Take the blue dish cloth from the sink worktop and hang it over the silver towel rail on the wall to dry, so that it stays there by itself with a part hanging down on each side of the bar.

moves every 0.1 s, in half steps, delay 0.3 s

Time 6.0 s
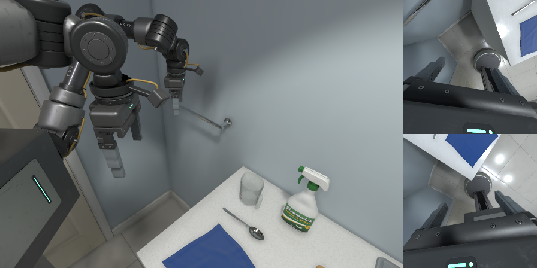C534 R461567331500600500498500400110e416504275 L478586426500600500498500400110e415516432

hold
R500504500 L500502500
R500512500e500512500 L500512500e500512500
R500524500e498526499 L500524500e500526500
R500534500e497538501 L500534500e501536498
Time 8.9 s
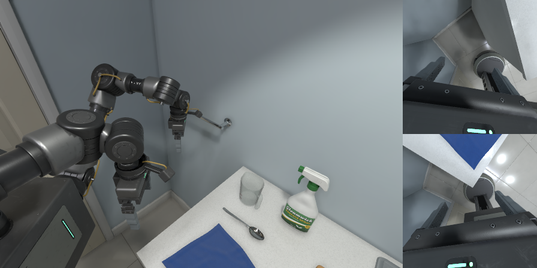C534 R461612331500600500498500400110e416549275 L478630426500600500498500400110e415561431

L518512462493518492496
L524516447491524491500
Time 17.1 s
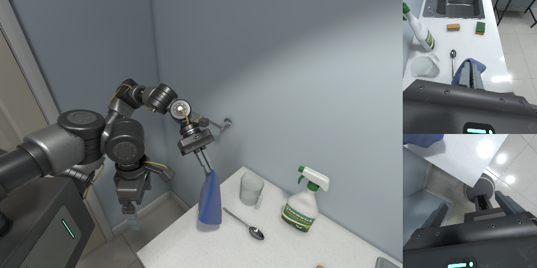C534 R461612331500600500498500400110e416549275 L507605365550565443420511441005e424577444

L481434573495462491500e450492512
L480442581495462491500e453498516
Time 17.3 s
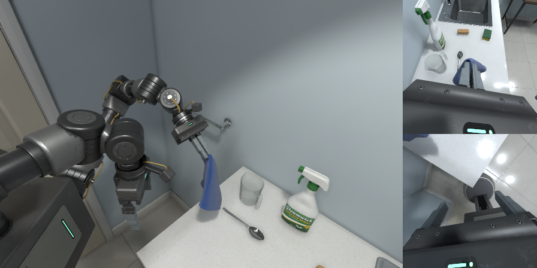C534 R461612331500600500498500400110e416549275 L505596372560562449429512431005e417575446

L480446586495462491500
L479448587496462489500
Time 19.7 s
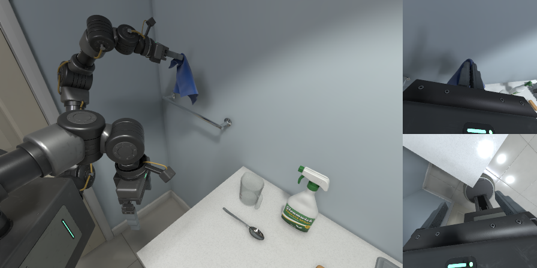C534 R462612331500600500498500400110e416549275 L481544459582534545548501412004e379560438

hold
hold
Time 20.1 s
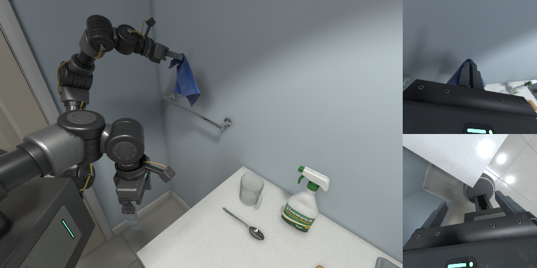C534 R461612331500600500498500400110e416549275 L481544459582534545548501412004e379560438

hold
hold
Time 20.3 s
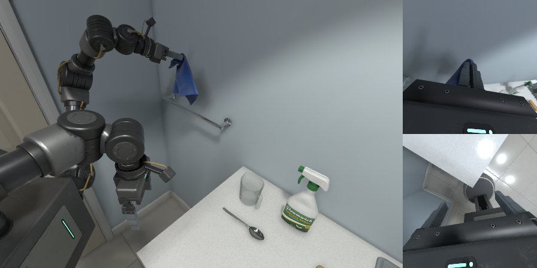C534 R462612331500600500498500400110e416549275 L481544458582534545548501412004e379560438

hold
hold
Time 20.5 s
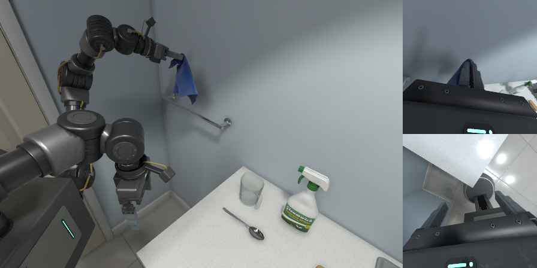C534 R461612331500600500498500400110e416549275 L481544459582534545548501412004e379560438

hold
hold
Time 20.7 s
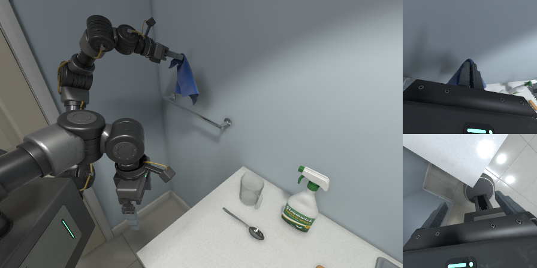C534 R462612331500600500498500400110e416549275 L481544459582534545548501412004e379560438

hold
hold
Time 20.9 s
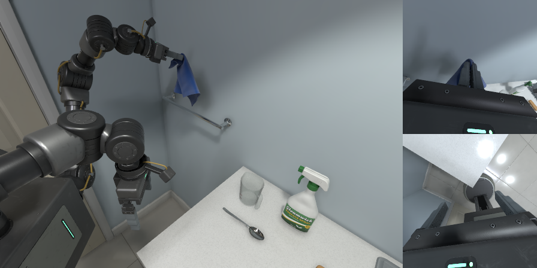C534 R462612331500600500498500400110e416549275 L481544459582534545548501412004e379560438

hold
hold
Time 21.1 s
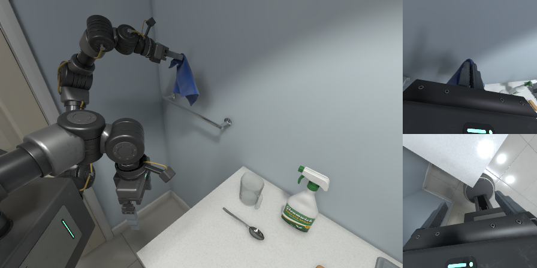C534 R461612331500600500498500400110e416549275 L481544459582534545548501412004e379560438

hold
L517498517
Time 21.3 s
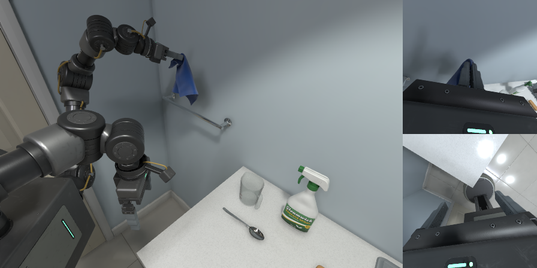C534 R462612331500600500498500400110e416549275 L481544459582534545548501412004e379560438

L534498536
L547502546498498499500
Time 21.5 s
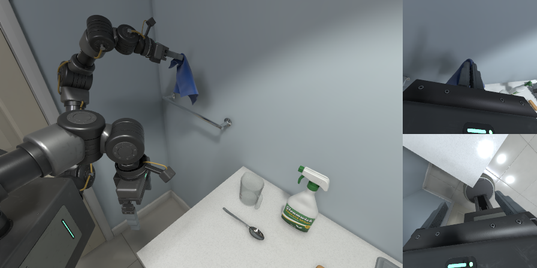C534 R461612331500600500498500400110e416549275 L481544459582534545548501412004e379560438

L552502550
L553500553
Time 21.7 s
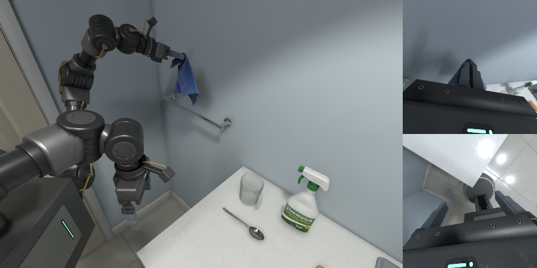C534 R461612331500600500498500400110e416549275 L484544462582535545548501412004e382559438

L552498550
L550500550
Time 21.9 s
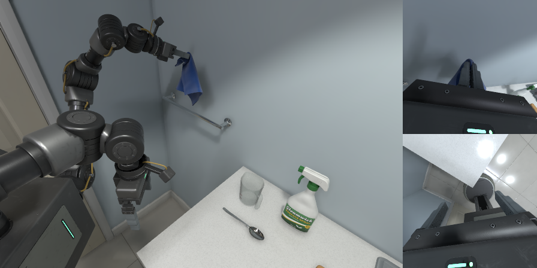C534 R462612331500600500498500400110e416549275 L490544468582535545548500412004e387560438

L547508546
L537530535
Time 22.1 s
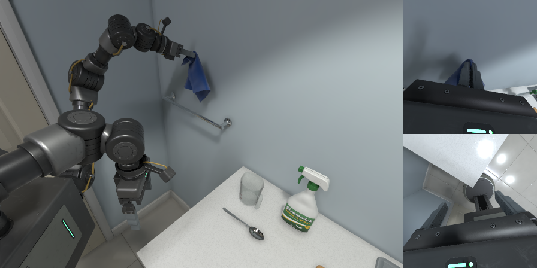C534 R461612331500600500498500400110e416549275 L496544473582535545548500412004e392559437

L520554523
L507566510499500497500
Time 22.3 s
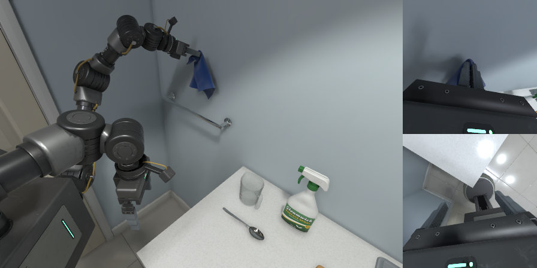C534 R462612331500600500498500400110e416549275 L501545478582535545548500412004e397560437

L499572502498500499500
L500580500496500503500
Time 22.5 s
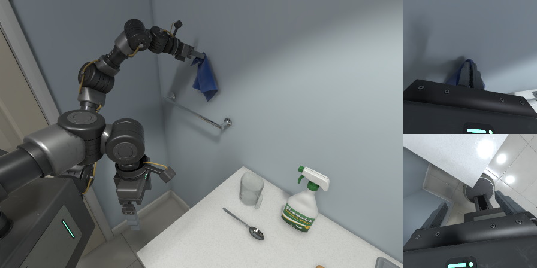C534 R462612331500600500498500400110e416549275 L504551481582535545548501412004e398563441

L501588498497500507500
L501596498496500509500
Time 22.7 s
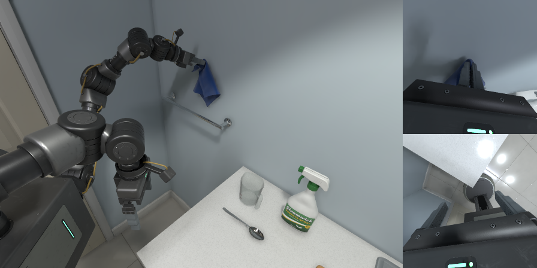C534 R461612331500600500498500400110e416549275 L504559482582534545548500412004e395568446

L500600500493500510500
L500604500492500512500
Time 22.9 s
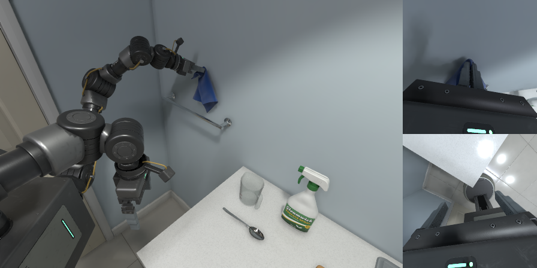C534 R461612331500600500498500400110e416549275 L504568482582537545548500412004e394572451

L499602497494500513500
L492592489495498511500
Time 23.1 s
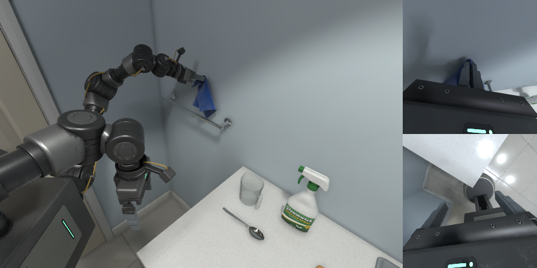C534 R462612331500600500498500400110e416549275 L504579482580540544548500412004e393577454

L482578483494498508500
L468550470496500505500
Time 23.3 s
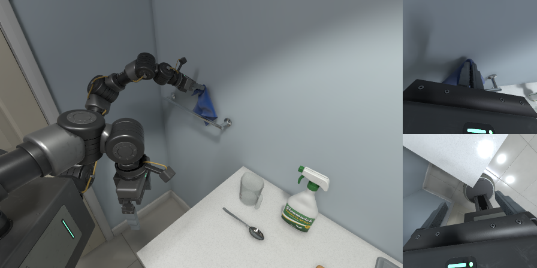C534 R461612331500600500498500400110e416549275 L504591482579545542548500412004e393582458

L457530460498500504500
L450522455498500504500
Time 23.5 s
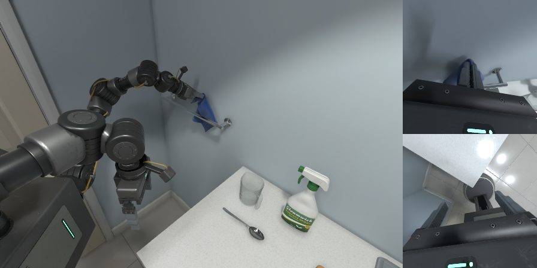C534 R462612331500600500498500400110e416549275 L502599480577548542548500412004e392586460

L453524454497498507500e467490496
L458534458496498509500e465472486
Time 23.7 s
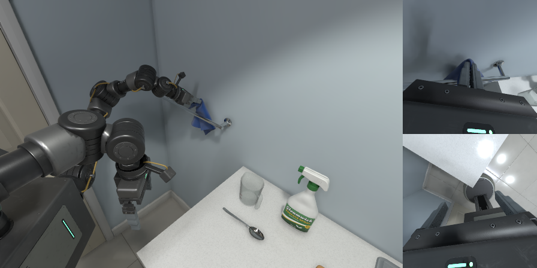C534 R462612331500600500498500400110e416549275 L498603476577549541548500412004e389588462

L462544463496500509500e468478487
L470554470493500510500e475488493
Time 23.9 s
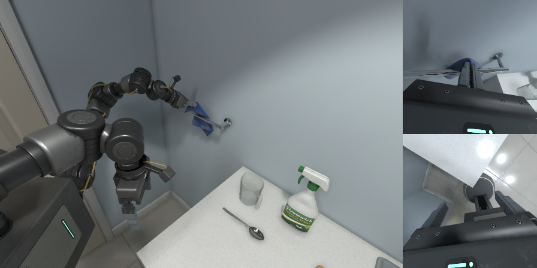C534 R461612331500600500498500400110e416549275 L492606471576551541548500412004e386588462

L478564481493498510500e486496498
L489568490494500508500e499512506
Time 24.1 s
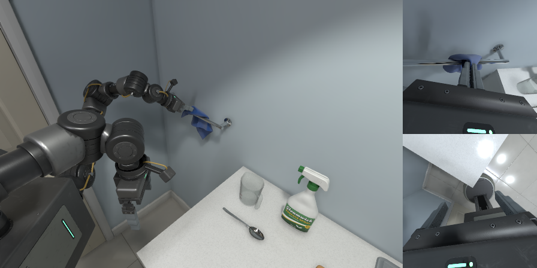C534 R462612331500600500498500400110e416549275 L488610466574553540548500412004e382586461

L499568497496500509500e511522514
L505560504496500509500
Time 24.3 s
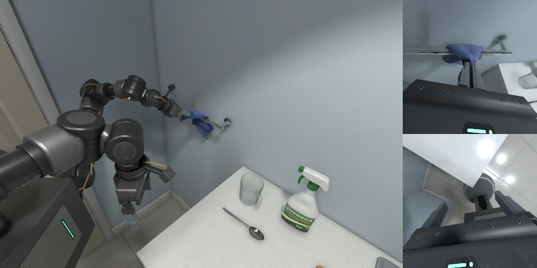C534 R461612331500600500498500400110e416549275 L486617464572557539548500412004e381585460

L507550508497500507500
L506528505
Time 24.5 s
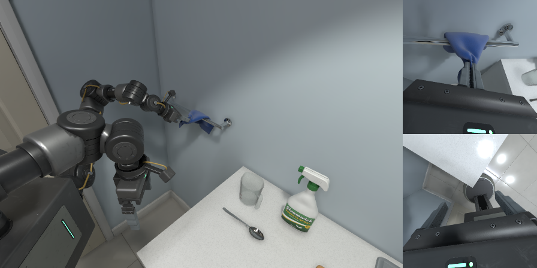C534 R461612331500600500498500400110e416549275 L486625464570560538548500412004e382588462

hold
hold
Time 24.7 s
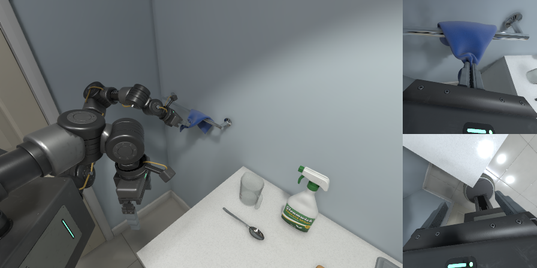C534 R462612331500600500498500400110e416549275 L486631465569562537547500412004e384591463

hold
hold
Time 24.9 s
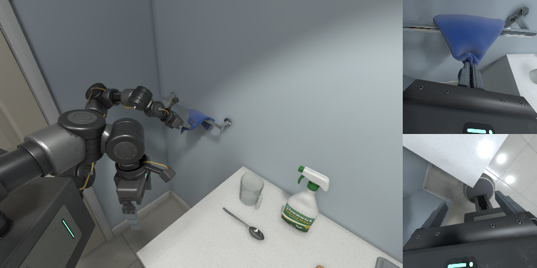C534 R462612331500600500498500400110e416549275 L487632465569563537547500412004e384591464

hold
hold
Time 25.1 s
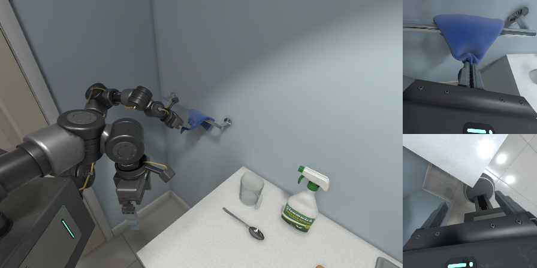C534 R461612331500600500498500400110e416549275 L487632465569563537547500412004e384591464

hold
hold
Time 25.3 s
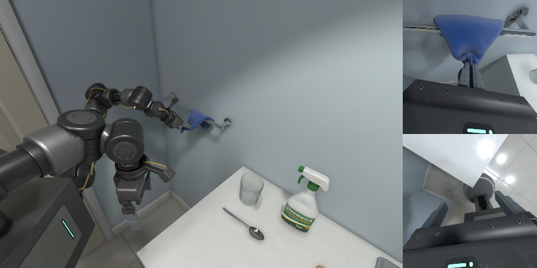C534 R462612331500600500498500400110e416549275 L487632465569563537547500412004e384591464

hold
hold
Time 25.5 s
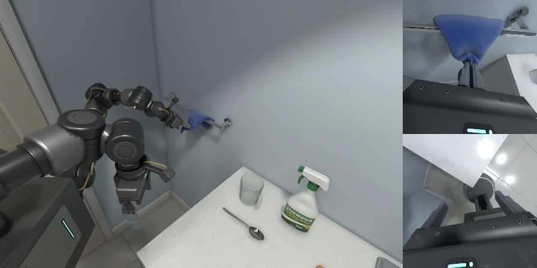C534 R461612331500600500498500400110e416549275 L487632465569563537547500412004e384591464

hold
hold
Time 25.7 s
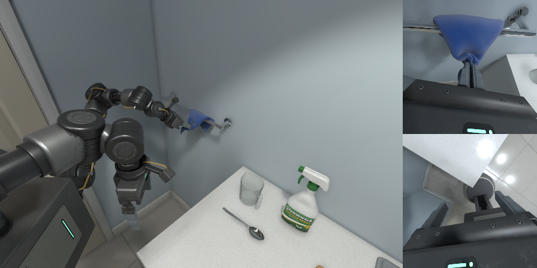C534 R461612331500600500498500400110e416549275 L487632465569563537547500412004e384591464

hold
hold
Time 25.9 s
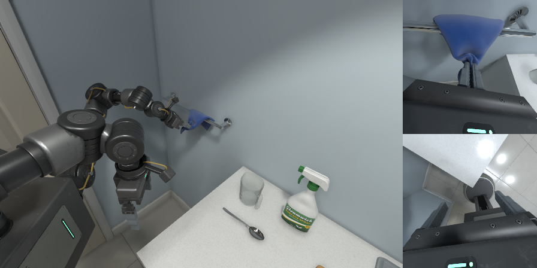C534 R462612331500600500498500400110e416549275 L487632465569563537547500412004e384591464

hold
L498500499500498500540
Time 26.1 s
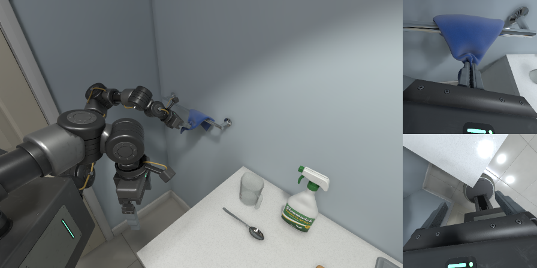C534 R461612331500600500498500400110e416549275 L487632465569563537547500412004e384591464

L498500499500498500540
L500500500500500500540
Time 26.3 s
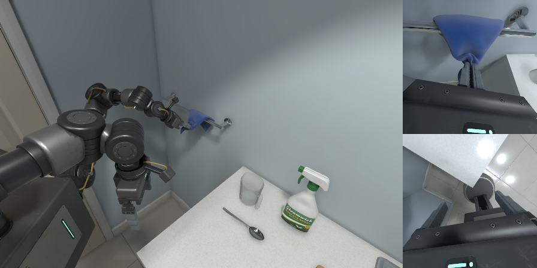C534 R461612331500600500498500400110e416549275 L487632465569563537547500412004e384591464

L500500500500500500540
L500500500500500500534
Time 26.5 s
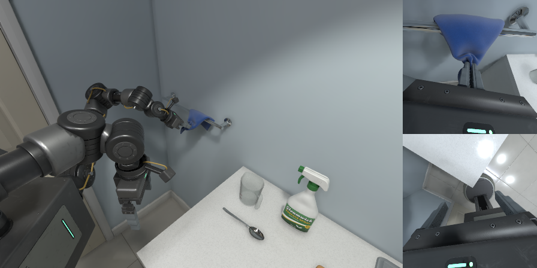C534 R461612331500600500498500400110e416549275 L487632465568563537548500412007e384591463

hold
hold
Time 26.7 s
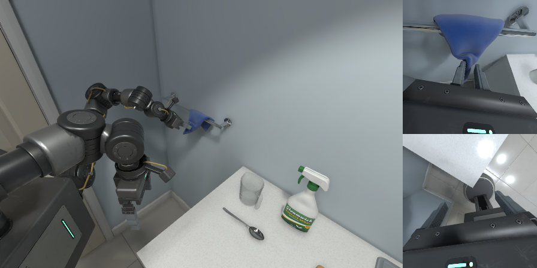C534 R461612331500600500498500400110e416549275 L487632465569563537548500412036e384591463

hold
L494494495
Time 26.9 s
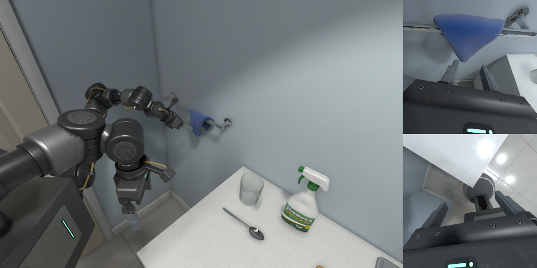C534 R461612331500600500498500400110e416549275 L487632465569563537548500412055e384591463

L482486487
L466474478e471476487
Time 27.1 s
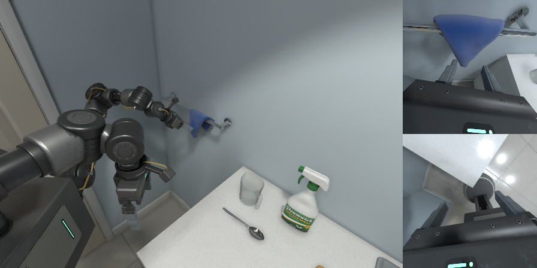C534 R461612331500600500498500400110e416549275 L487632465569563537548500412055e384591463

L453460467500502500500e451456473
L447450458499506502500e444458469
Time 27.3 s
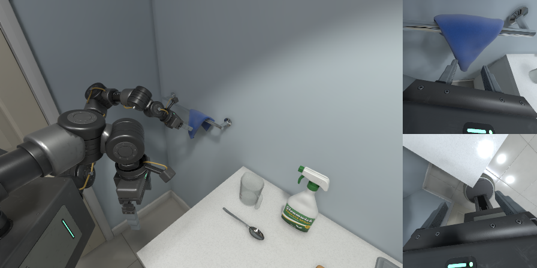C534 R462612331500600500498500400110e416549275 L485631464569563537548500412055e383590463

L450444450499510502500e446470475
L457440449500514500500e450480479
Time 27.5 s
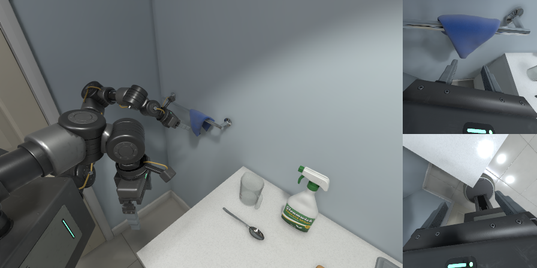C534 R462612331500600500498500400110e416549275 L480627461569562537547500412055e378586460

L461442451499516502500
L466446454499516502500
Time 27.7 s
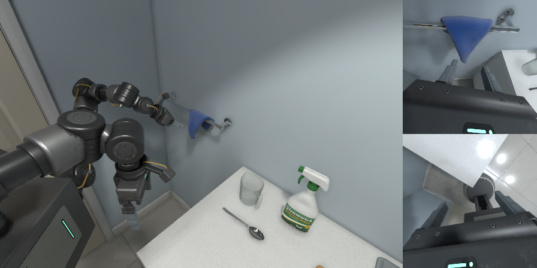C534 R461612331500600500498500400110e416549275 L475620455570563534544500410055e372583457

L474456461499514502500
L483472475500510500500
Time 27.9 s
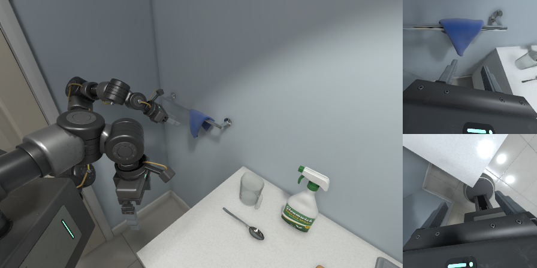C534 R462612331500600500498500400110e416549275 L470614450572563530539500408055e367581455

L494488489
hold
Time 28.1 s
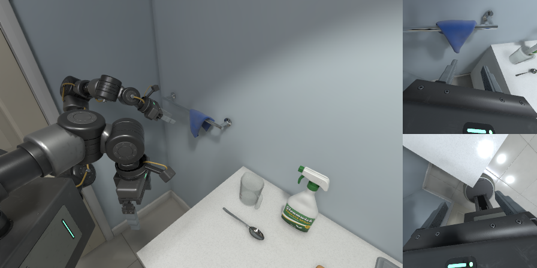C534 R461612331500600500498500400110e416549275 L467609446573563527534500406055e363579453

hold
hold
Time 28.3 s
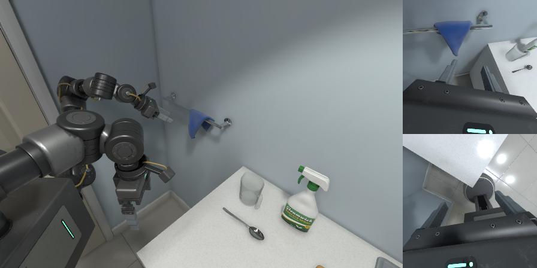C534 R461612331500600500498500400110e416549275 L466608444574563525532500405055e362579453

hold
hold
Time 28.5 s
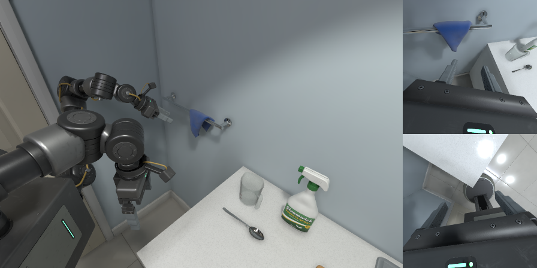C534 R462612331500600500498500400110e416549275 L466608444574563525532500405055e362579453

hold
hold
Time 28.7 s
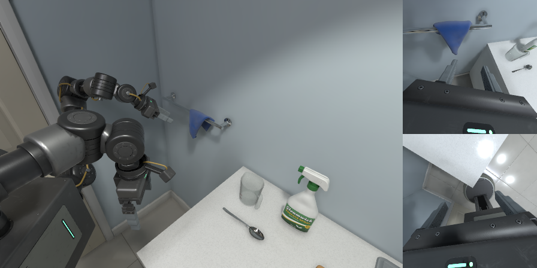C534 R461612331500600500498500400110e416549275 L466608444574563525532500405055e362579453

hold
hold
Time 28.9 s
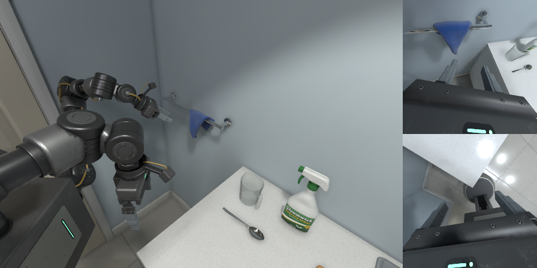C534 R461612331500600500498500400110e416549275 L466608444574563525532500405055e362579453

hold
hold
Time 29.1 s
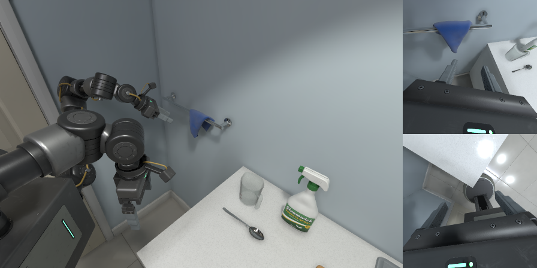C534 R462612331500600500498500400110e416549275 L466608444574563525532500405055e362579453

hold
hold
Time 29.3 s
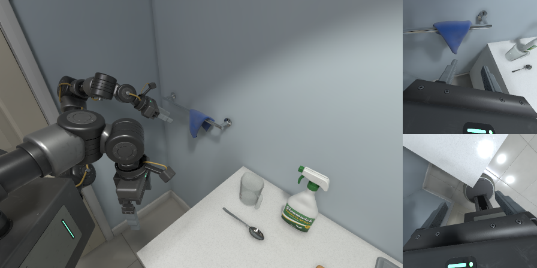C534 R461612331500600500498500400110e416549275 L466608444574563525532500405055e362579453

hold
hold
